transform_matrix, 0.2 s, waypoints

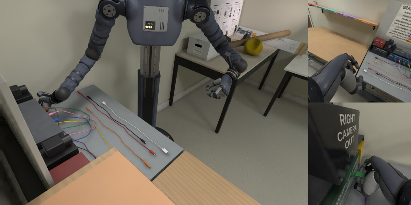R 214 -661 50, 30 -45 -84, -76 -65 8, 5, tips 18 32 107, 18 59 107, 7 45 63, -10 43 56, -22 42 51. L 358 254 294, -12 -75 -65, -99 16 -1, 13, tips 17 -27 107, 17 -67 108, 6 -44 74, -10 -40 66, -21 -39 60. Base. Camera 1105 -101 786, -80 10 -59, 8 99 6
right matrix: 0.578 -0.758 0.301 0.214 -0.614 -0.648 -0.451 -0.661 0.537 0.076 -0.840 0.050; gripper: 0.005; thumb: 0.018 0.032 0.107; index: 0.018 0.059 0.107; middle: 0.007 0.045 0.063; ring: -0.010 0.043 0.056; little: -0.022 0.042 0.051
left matrix: -0.107 -0.987 -0.116 0.358 -0.639 0.158 -0.753 0.254 0.762 -0.006 -0.647 0.294; gripper: 0.013; thumb: 0.017 -0.027 0.107; index: 0.017 -0.067 0.108; middle: 0.006 -0.044 0.074; ring: -0.010 -0.040 0.066; little: -0.021 -0.039 0.060
base: 0.000 0.000 0.000

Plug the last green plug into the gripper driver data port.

right matrix: 0.580 -0.757 0.300 0.218 -0.613 -0.648 -0.451 -0.665 0.536 0.078 -0.841 0.051; gripper: 0.000; thumb: 0.022 0.049 0.099; index: 0.022 0.042 0.097; ring: -0.010 0.042 0.056; little: -0.022 0.042 0.050
left matrix: -0.100 -0.989 -0.109 0.359 -0.640 0.147 -0.754 0.253 0.762 -0.005 -0.648 0.294; thumb: 0.017 -0.026 0.107; index: 0.018 -0.068 0.108; ring: -0.010 -0.040 0.067
base: 0.000 0.000 -0.001
